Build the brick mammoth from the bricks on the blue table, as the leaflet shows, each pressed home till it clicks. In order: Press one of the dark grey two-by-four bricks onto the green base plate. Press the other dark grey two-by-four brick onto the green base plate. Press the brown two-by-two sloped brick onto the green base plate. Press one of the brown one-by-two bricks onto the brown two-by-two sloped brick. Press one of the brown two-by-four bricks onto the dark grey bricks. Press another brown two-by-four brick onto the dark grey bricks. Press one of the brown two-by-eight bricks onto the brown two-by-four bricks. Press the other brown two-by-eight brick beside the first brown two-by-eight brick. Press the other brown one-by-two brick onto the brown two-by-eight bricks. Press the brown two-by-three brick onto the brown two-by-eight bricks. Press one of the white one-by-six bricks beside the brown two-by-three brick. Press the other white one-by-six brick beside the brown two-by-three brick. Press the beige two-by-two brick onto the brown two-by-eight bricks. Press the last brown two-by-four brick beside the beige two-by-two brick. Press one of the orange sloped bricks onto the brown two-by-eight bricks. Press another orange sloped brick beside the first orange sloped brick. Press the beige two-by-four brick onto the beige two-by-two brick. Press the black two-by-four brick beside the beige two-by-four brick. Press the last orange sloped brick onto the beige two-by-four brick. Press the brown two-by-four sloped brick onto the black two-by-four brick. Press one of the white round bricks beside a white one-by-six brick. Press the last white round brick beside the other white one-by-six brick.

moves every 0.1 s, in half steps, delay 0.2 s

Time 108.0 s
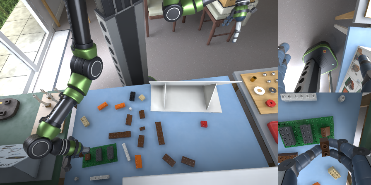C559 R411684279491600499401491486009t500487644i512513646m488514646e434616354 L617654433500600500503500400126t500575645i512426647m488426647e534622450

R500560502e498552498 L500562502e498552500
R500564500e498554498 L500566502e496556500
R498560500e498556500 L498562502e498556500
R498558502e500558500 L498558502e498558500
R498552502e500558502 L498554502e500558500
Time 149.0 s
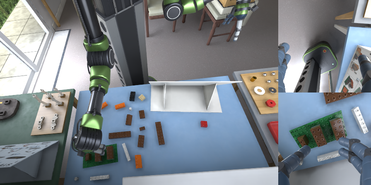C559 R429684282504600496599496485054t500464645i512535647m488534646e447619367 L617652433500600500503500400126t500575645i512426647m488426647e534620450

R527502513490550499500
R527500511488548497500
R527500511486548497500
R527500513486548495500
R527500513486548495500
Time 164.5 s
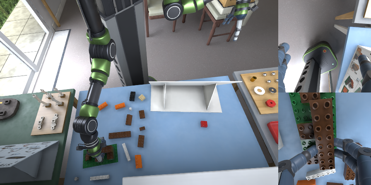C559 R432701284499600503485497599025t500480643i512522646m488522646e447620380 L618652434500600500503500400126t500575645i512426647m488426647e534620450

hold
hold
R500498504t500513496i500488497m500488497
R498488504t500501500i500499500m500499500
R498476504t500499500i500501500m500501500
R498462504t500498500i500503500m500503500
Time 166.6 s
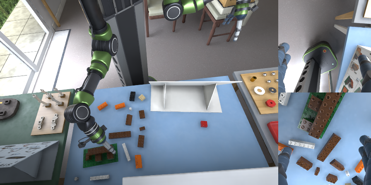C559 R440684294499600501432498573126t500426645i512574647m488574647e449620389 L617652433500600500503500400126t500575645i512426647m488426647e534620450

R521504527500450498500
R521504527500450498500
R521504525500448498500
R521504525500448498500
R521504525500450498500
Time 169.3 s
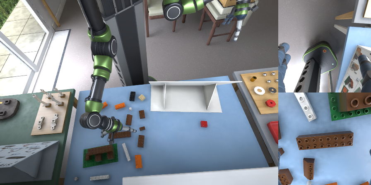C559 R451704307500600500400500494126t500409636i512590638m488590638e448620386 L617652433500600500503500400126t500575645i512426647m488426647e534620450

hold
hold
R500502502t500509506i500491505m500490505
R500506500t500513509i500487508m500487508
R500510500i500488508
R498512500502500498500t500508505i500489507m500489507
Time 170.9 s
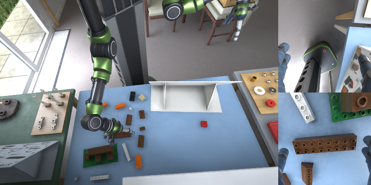C559 R451709307500600501400500494126t500421643i512579643m488579643e448620384 L617652433500600500503500400126t500575645i512426647m488426647e534620450

Rt500497499i500503499m500503499
Ri500508497
hold
hold
hold
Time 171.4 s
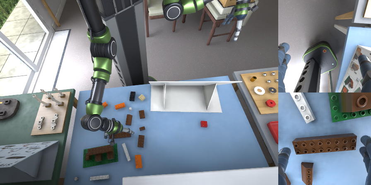C559 R451709307500600501400500494126t500422644i512577645m488577645e448620384 L617652433500600500503500400126t500575645i512426647m488426647e534620450

R498502502
R498506500
R498510500498500500500
R498510500
R498510500
R498510500
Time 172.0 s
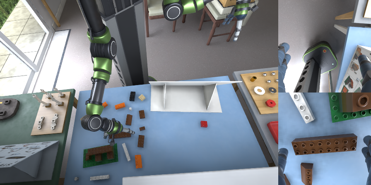C559 R451709306500600500400500494126t500420643i512579644m488579644e448620383 L617652433500600500503500400126t500575645i512426647m488426647e534620450

hold
hold
hold
hold
Rt500506503i500495503m500495503
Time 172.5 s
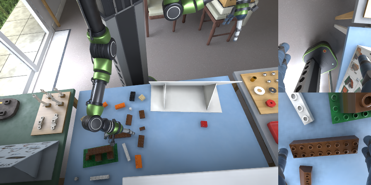C559 R451711306500600500400500494126t500420643i512579644m488579644e447620383 L617652433500600500503500400126t500575645i512426647m488426647e534620450

hold
Rm500495502
Rt500504501i500494501m500494501
Rt500505500i500494500m500495500
Rt500505500i500495500m500495500
Rt500500499i500500501m500499500
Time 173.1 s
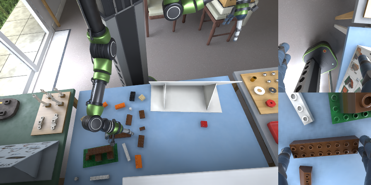C559 R451711306500600500400500494126t500427646i512572647m488572647e447620383 L617652433500600500503500400126t500575645i512426647m488426647e534620450

Rt500510504i500492503m500491503
Rt500523506i500481505m500482505
Rt500535506i500473505m500473505
hold
Rt500534504i500474504m500473504
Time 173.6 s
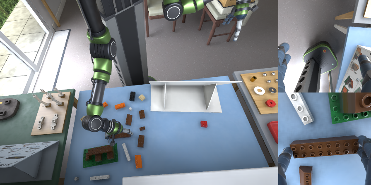C559 R451711306500600500400500494123t500430646i512569647m488569647e447620383 L617652433500600500503500400126t500575645i512426647m488426647e534620450

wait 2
R498490500
R498478500
R500466500
R500458502
R502448502
R502438504
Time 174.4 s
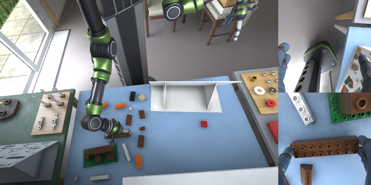C559 R451709306500600500400500494122t500431646i512569647m488569647e448620383 L617652433500600500503500400126t500575645i512426647m488426647e534620450

R498424498
R492412492
R479412473
R465420452500496500500
R448444427500494500500
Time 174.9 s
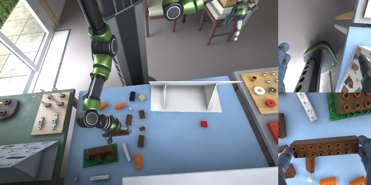C559 R451698306500600500400500494122t500431646i512569647m488569647e448620387 L617652433500600500503500400126t500575645i512426647m488426647e534620450

R437468411500492500500
R433484405502492500500
R433492405
R439496415500494500500
R444502427500494500500
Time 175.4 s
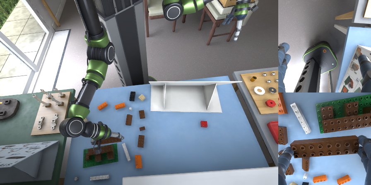C559 R441686292501600500400500490122t500431646i512569647m488569647e445620374 L617652433500600500503500400126t500575645i512426647m488426647e534620450

R455512444
R466522458
R476528471
R485528481498498502500
R491526490
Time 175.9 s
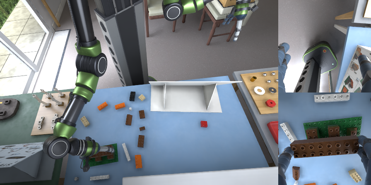C559 R431688278501600501401501487122t500431646i512569647m488569647e439616356 L617652433500600500503500400126t500575645i512426647m488426647e534620450

R496520496
R500514500
R500506502
hold
hold
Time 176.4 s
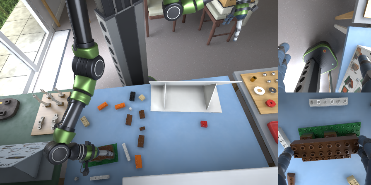C559 R429693275500600500401500486122t500431646i512569647m488569647e437614352 L617652433500600500503500400126t500575645i512426647m488426647e534620450

hold
R500504504500500498500
R500508506
R500510506
R500512504
R500512502
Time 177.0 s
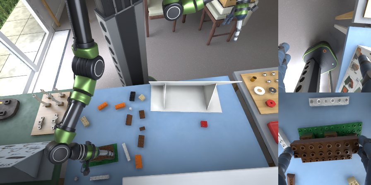C559 R429694276501600500401501486122t500431646i512569647m488569647e437614352 L617652433500600500503500400126t500575645i512426647m488426647e534620450

R500512502
R500512502
R500512502
R498508504
R498506506
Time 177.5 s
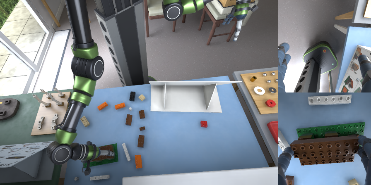C559 R430696276501600500401501486122t500431646i512569647m488569647e437614352 L617652433500600500503500400126t500575645i512426647m488426647e534620450

R498506506
R500506506
R500504504
R500504504m500471504
R500506502
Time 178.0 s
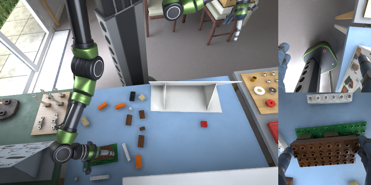C559 R429698276501600500401501486122t500431646i512569647m488569647e437614351 L617652433500600500503500400126t500575645i512426647m488426647e534620450

R500506502
hold
hold
hold
R498506502
R498510502
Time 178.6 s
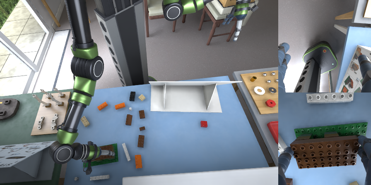C559 R430699277501600500401501486122t500431646i512569647m488569647e437614351 L617652433500600500503500400126t500575645i512426647m488426647e534620450

R498514502
R498516502500498502500
R500522502
R502526502
R502530502500500502500i500474504m500474504
R502530502
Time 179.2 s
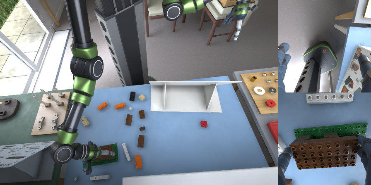C559 R429700276501600500401501486122t500430646i512569647m488569647e437613350 L617652434500600500503500400126t500575645i512426647m488426647e534620450

hold
R500528502
hold
hold
R498520500
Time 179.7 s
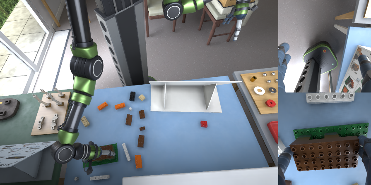C559 R430701277500600499401500486122t500431646i512570647m488570646e436613350 L617652434500600500503500400126t500575645i512426647m488426647e534620450

R498512500
R498504502500500500500
R498498502500500498500
R498498502
hold
hold
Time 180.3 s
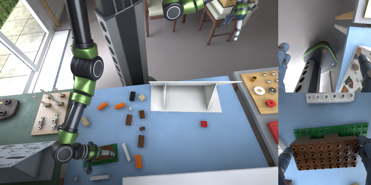C559 R430700277501600499401501486122t500431646i512569647m488569646e437614351 L617652433500600500503500400126t500575645i512426647m488426647e534620450

hold
R500492502t500525505i500480504m500480504
R500482502t500508502i500493502m500493502
R500472500t500499500i500501500m500501500
R500462500t500498500i500502500m500502500
R500452500t500497500i500503500m500503500
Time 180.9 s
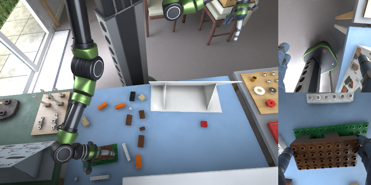C559 R429699276501600499401501486123t500430645i512570647m488570646e437614351 L617652433500600500503500400126t500575645i512426647m488426647e534620450

R504444504500498500500t500497500i500504499m500504499
R521442515502494500500t500489495i500511494m500511495
R540444530502492500500t500485492i500515492m500515492
R565460547502488500500t500487492
R585478560500484500500i500507495
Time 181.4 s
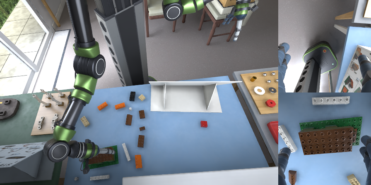C559 R431689277501600500401501484126t500422643i512578644m488578644e438615354 L617652433500600500503500400126t500575645i512426647m488426647e534620450

R600494569500480500500
R606502573500480500500i500501499m500501499
R608504574500480500500
R608504576500480500500
R608506576500480500500
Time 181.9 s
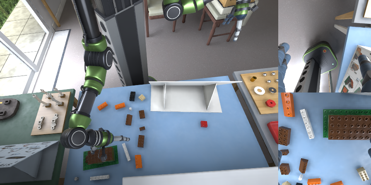C559 R448686289501600500404501473126t500411637i512588638m488588638e445619367 L617652433500600500503500400126t500575645i512426647m488426647e534620450

R608510576500480500500
R606510577502480498500
R602510573502480498500
R594520567502482498500
R583536558500484498500
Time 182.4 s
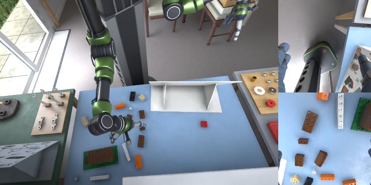C559 R470688303500600500408500460126t500411637i512588638m488588638e448620381 L617652433500600500503500400126t500575645i512426647m488426647e534620450

R558552543500488498500
R535560526
R517560513
R508554508
R504544504
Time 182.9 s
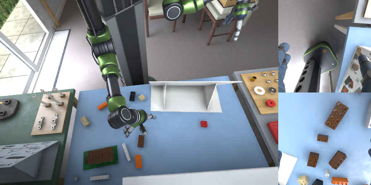C559 R483696312500600501412500452126t500411637i512588638m488588638e447620385 L617652433500600500503500400126t500575645i512426647m488426647e534620450

R502536502
R500524502
hold
hold
hold
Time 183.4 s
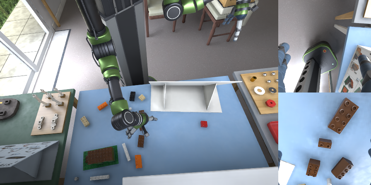C559 R484704313500600501412501452126t500411637i512588638m488588638e448620383 L617652433500600500503500400126t500575645i512426647m488426647e534620450

hold
Rt500519508i500502500m500494505
Rt500529511i500506497m500481508
Rt500530510i500506497m500480509
Rt500530506i500507496m500479508
Rt500523502i500506496m500479505
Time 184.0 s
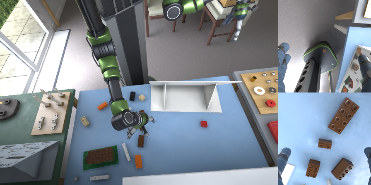C559 R484704313501600500412501452126t500426643i512591637m488582642e448620383 L617652433500600500503500400126t500575645i512426647m488426647e534620450

Rt500518499i500505496m500479504
Rt500513497m500483502
Rt500509497m500487500
Rm500490499
Rm500492498
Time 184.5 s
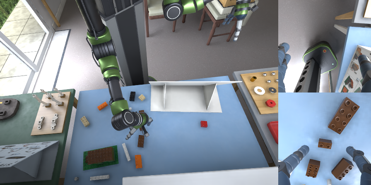C559 R484704313501600500412501452095t500462647i512599631m488549651e448620383 L617652433500600500503500400126t500575645i512426647m488426647e534620450

Rm500493498
Rm500493498
Rm500493498
hold
hold
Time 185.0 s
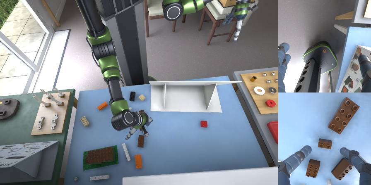C559 R484704313501600500412501452085t500466645i512600631m488536648e448620383 L617652433500600500503500400126t500575645i512426647m488426647e534620450

R498502500
R498506498
R498510498500500502500
R498512498
R498514500
R498514500498500500500
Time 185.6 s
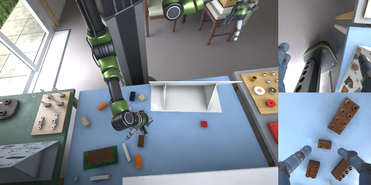C559 R484705313500600500412501452083t500466645i512600631m488533647e448620383 L617652433500600500503500400126t500575645i512426647m488426647e534620450

R498514500
R498514500
R498514500
R500514500
R498514502
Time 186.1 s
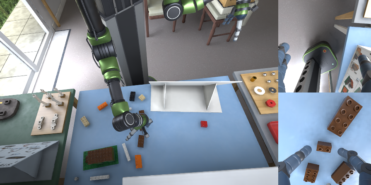C559 R484708313500600500412500452083t500466645i512600631m488533647e448620382 L617652433500600500503500400126t500575645i512426647m488426647e534620450

R498512502
R498512502
R498512502
hold
hold
